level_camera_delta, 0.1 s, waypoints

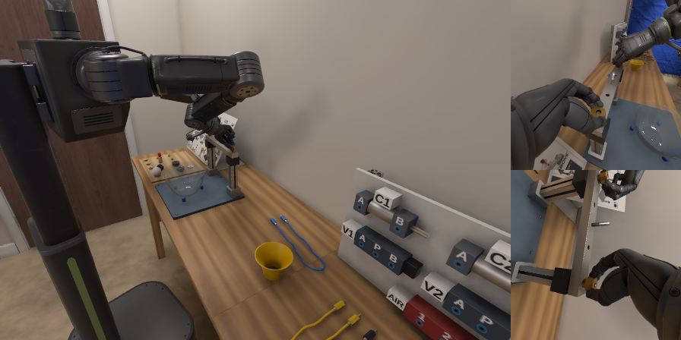R -89 364 958, 63 77 -10, 17 -1 99, 18, tips 10 23 104, 20 53 104, 9 55 104, -8 36 47, -18 35 43. L -209 364 1152, -20 77 -61, -95 0 30, 16, tips 13 -26 104, 21 -53 105, 7 -56 105, -9 -36 47, -18 -35 43. Base. Camera 590, 1 44 90, 100 -2 0

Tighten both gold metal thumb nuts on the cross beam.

R501501501499516500485t511536481i497485494m495482492r500500500l501499500 L500501501500500500485t503467483i497516493m498516493r500500500l500500500 B501500500
